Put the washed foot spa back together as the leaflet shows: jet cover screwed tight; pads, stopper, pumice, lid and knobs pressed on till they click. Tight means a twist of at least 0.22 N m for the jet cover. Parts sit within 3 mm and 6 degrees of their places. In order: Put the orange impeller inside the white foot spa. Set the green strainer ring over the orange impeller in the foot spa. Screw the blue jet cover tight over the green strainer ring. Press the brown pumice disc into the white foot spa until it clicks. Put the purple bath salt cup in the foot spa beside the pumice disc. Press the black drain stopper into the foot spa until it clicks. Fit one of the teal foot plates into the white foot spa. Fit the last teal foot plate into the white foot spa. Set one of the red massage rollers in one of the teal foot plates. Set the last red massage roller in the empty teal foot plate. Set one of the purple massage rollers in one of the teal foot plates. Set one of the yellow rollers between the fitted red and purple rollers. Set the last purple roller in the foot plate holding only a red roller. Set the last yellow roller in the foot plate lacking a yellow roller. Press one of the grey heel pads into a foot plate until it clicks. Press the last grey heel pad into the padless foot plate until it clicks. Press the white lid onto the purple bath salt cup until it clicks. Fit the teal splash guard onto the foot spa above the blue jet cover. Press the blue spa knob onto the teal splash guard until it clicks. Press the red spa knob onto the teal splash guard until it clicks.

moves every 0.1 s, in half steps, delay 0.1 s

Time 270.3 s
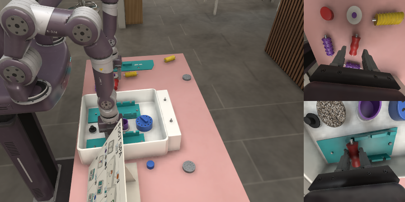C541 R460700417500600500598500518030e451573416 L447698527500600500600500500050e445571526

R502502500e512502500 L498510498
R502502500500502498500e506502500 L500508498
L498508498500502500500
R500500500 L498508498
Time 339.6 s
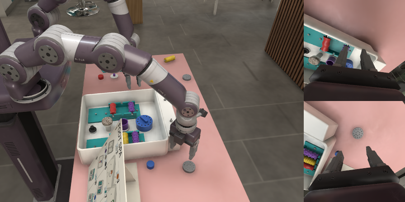C541 R528682391500600500580500440070e472585400 L478680490501600499588500548048e449559496

L507506566502468500500
L509506568500468500500
L511504564500468500500
L509502562502468500500
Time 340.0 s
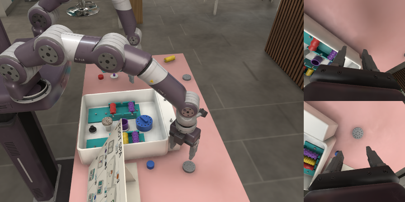C541 R528682391500600500580500440070e472585400 L480682504501600499573500568048e451561506

L509502562502466500500
L509502560500466500500
L509502560500468500500
L509500562502468500500
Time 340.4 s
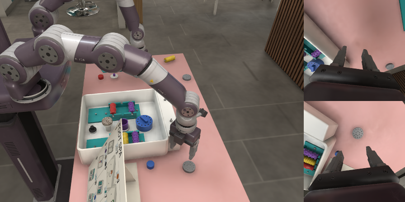C541 R528682391500600500580500440070e472585400 L483682518500600499553501585048e452563515

L509502562502468500500
L511504560502468498500
L509504558502468498500
L509502560500468500500
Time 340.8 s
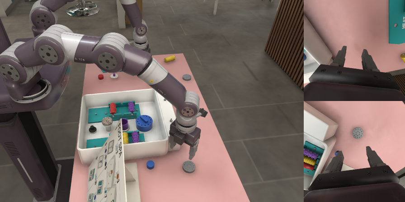C541 R528682391500600500580500440070e472584400 L485683531501600500531500595048e451565524

L509504560500468500500
L509508558502468500500
L509508556502468500500
L509508556500466498500
